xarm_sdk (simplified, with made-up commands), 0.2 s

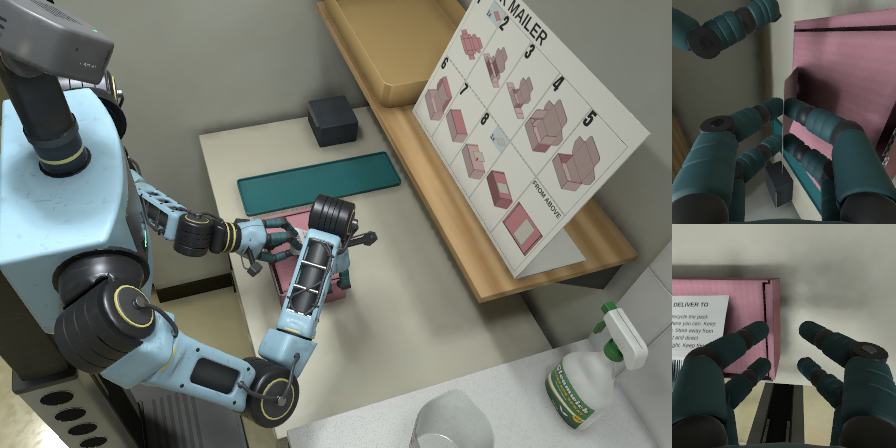R 440 -53 942, 5 10 -99, 0 -99 -10, 24, tips 19 -20 131, 19 20 131, -19 20 131, -19 -20 131. L 396 54 938, 90 1 -44, -44 0 -90, 0, tips 18 6 130, 19 -6 130, -19 -7 130, -19 5 130. Base. Camera 201 -649 1906, 24 58 -78, 95 -32 6
right.set_servo_cartesian([440.5, -52.8, 942.4, -174.2, -3.0, 0.0])
right.set_gripper_position(184)
right.move_thumb(18.9, -20.0, 131.2)
right.move_index(18.6, 20.4, 131.0)
right.move_middle(-18.6, 20.2, 130.8)
right.move_ring(-18.6, -20.1, 130.6)
left.set_servo_cartesian([396.2, 54.0, 937.8, -116.4, 0.4, -89.3])
left.set_gripper_position(0)
left.move_thumb(18.4, 5.7, 129.9)
left.move_index(18.6, -6.3, 130.1)
left.move_middle(-18.6, -6.7, 130.3)
left.move_ring(-18.6, 5.0, 130.1)
base.move(0.0, 0.0, 0.0)

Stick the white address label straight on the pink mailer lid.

right.set_servo_cartesian([442.1, -41.8, 939.7, -174.9, -2.8, 0.0])
right.move_index(18.6, 20.5, 131.0)
right.move_ring(-18.6, -20.6, 130.6)
left.set_servo_cartesian([387.4, 53.8, 922.2, -119.0, 0.4, -89.3])
left.move_thumb(18.4, 0.1, 127.4)
left.move_index(18.6, 5.0, 124.5)
left.move_middle(-18.6, 4.3, 125.0)
left.move_ring(-18.6, -5.2, 124.8)
